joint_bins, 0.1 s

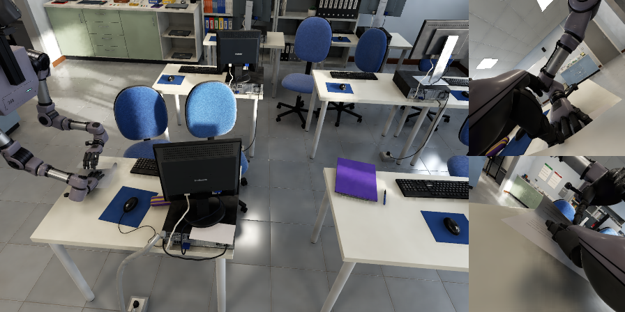R joints 9 -4 63 54 -90 -111, 337 -60 696, -9 37 -92, -19 90 38, 28, tips 56 104 74, 30 143 97, 5 150 106, -20 144 97, -44 122 86. L joints -11 -8 100 73 -78 -90, 340 -19 835, 15 -67 -73, -16 71 -69, 83, tips 15 2 125, 25 -96 126, 5 -96 125, -15 -96 122, -38 -94 107. Torso joints 525. Base. Camera 1368 -1110 1979, -13 76 -64, 98 18 2

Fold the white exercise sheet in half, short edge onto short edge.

131 135 125 134 125 126 75 128 128 128 128 128 128 128 129 127 128 128 128 128 128 128 128 128 128 128 128 128 220 128 128 128 128 128 128 128 128 128 128 128 128 128 128 128 128 128 128 128
